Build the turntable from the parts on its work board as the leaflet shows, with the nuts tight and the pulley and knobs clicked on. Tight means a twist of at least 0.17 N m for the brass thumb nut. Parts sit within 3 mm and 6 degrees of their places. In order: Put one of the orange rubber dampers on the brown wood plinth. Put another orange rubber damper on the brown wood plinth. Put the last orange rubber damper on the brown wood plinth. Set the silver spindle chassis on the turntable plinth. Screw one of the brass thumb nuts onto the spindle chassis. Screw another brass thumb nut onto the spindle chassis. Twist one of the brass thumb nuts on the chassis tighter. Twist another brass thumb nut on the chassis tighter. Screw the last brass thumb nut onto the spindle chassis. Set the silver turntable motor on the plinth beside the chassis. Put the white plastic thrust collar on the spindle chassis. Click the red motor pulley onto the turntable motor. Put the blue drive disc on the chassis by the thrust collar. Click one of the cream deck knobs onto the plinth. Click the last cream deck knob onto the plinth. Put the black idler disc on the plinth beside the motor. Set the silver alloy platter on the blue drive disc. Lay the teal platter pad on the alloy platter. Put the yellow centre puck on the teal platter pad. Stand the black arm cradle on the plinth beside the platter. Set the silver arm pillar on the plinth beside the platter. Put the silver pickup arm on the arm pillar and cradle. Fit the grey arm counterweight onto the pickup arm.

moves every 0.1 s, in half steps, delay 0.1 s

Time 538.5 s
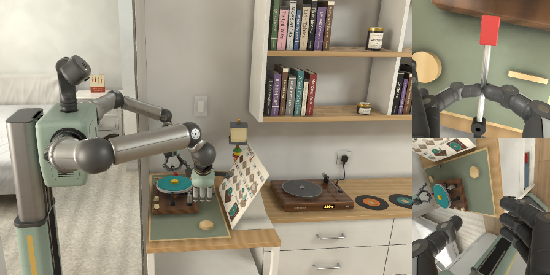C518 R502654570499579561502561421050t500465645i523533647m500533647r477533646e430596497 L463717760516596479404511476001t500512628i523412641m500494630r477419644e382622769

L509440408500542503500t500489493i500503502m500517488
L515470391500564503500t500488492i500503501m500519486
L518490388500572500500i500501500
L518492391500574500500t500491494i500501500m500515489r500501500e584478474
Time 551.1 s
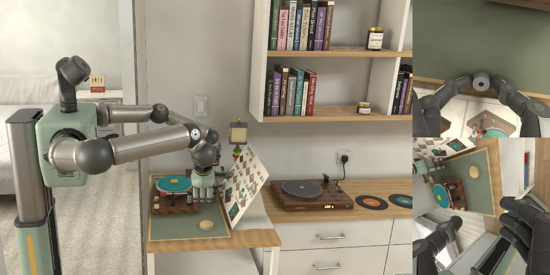C518 R502654570499579561502561421050t500465645i523533647m500533647r477533646e430596497 L516731725501600496481504598025t500523645i523401632m500480646r477399630e446627722

Lt500496500m500504500
Lt500495500m500504500
hold
Lt500497499m500504499r500499499
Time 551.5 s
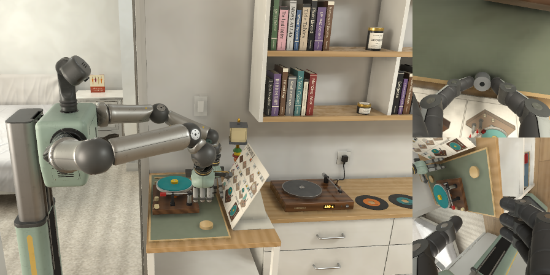C518 R502654570499579561502561421050t500465645i523533647m500533647r477533646e430596497 L516731725501600496481504598020t500521645i523400631m500484647r477399630e446627722

Lt500494498i500501501m500508497r500502502
Li500504503r500505504
Lt500493498i500506505r500507505
Li500506504r500506505
Li500506504r500507505
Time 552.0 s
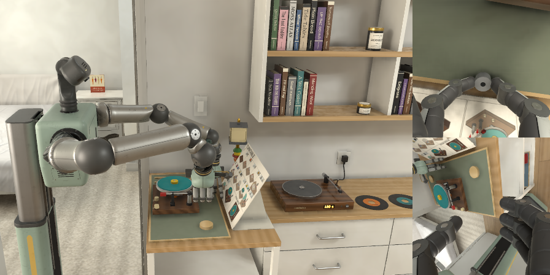C518 R502654570499579561502561421050t500465645i523533647m500533647r477533646e430596497 L516731725501600496481504598017t500521645i523403634m500486646r477404634e446627722

Li500505503r500507504
Li500506504r500504502
L498488497i500507504r500504502
L497464500r500506503
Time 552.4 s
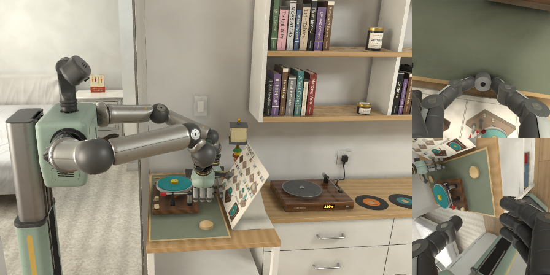C518 R502654570499579561502561421050t500465645i523533647m500533647r477533646e430596497 L516731725501600496481504598017t500521645i523410639m500486646r477412640e446627722

L497428502
L494398499i500503502
L486386483498498501500
L473394457498492501500
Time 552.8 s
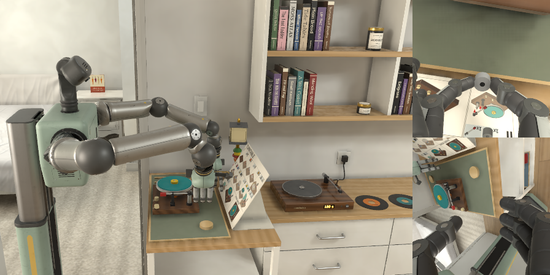C518 R502654570499579561502561421050t500465645i523533647m500533647r477533646e429596497 L516718725501600496482505598017t500520645i523416642m500485646r477417642e444618726

L464418429500486500500
L453450407500478500500
L447476392498472501500
L444492388498472501500e502492496
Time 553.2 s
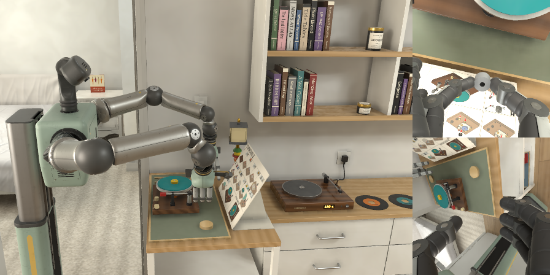C518 R502654570499579561502561421050t500465645i523533647m500533647r477533646e429596497 L509700710502600496472505596017t500520645i523417643m500485646r477417642e438607732

L446498397498474501500e508482484
L448496406498476501500e508484484
L457496427498482501500
L467498449498490501500
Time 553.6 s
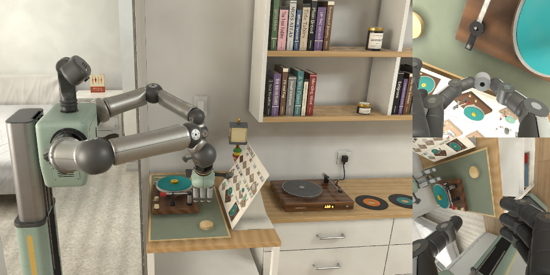C518 R502654570499579561502561421050t500465645i523533647m500533647r477533646e430596497 L498699688503600496453505588017t500520645i523417643m500485646r477417642e438604732

L480502472
hold
L497500500
hold
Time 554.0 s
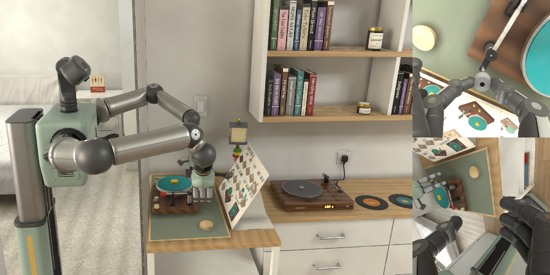C518 R502654570499579561502561421050t500465645i523533647m500533647r477533646e430596497 L494699680502600496449505586017t500520645i523417643m500485646r477417642e439605730

hold
L497506500
L496516498
L497518500
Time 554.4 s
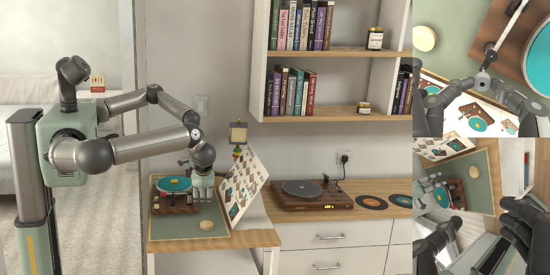C518 R502654570499579561502561421050t500465645i523533647m500533647r477533646e429596497 L493700680502600495449505586017t500520645i523417643m500485646r477417642e439605730

L498516504
L498512504
L497510502
L498504501
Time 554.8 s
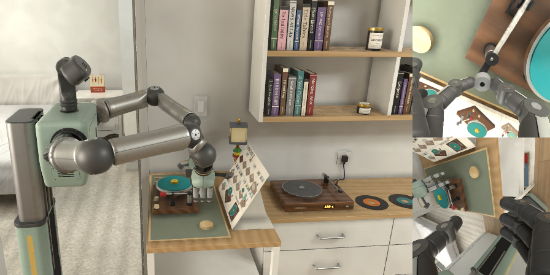C518 R502654570499579561502561421050t500465645i523533647m500533647r477533646e429596497 L494704680502600495449505586017t500520645i523417643m500485646r477417642e440607730

hold
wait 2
L497500500
L497502500
L496502501
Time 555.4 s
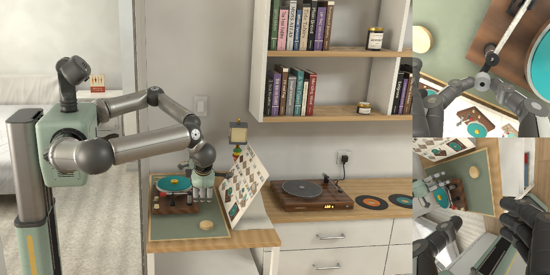C518 R502654570499579561502561421050t500465645i523533647m500533647r477533646e429596497 L494705680502600495449505586017t500520645i523417643m500485646r477417642e440608730

L496502501502498499500
hold
L498500501500500500500
L500502500
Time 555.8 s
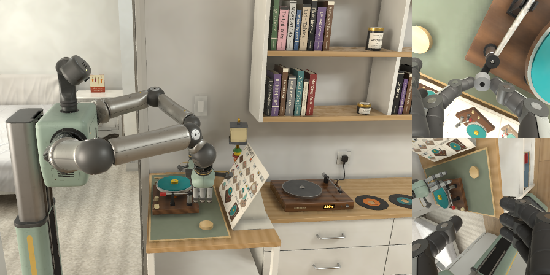C518 R502654570499579561502561421050t500465645i523533647m500533647r477533646e429596497 L493705680503600496449505586017t500520645i523417643m500485646r477417642e440608730

hold
L498502501
L497502502
L497504502
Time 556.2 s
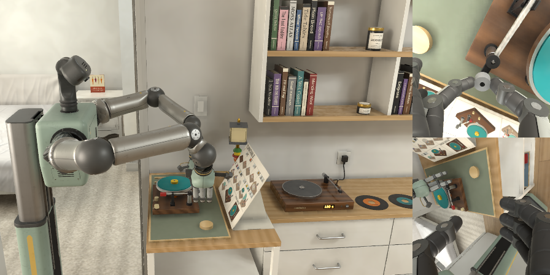C518 R502654570499579561502561421050t500465645i523533647m500533647r477533646e429596497 L494706680502600496449505586017t500520645i523417643m500485646r477417642e440609729

L497504502
hold
hold
hold
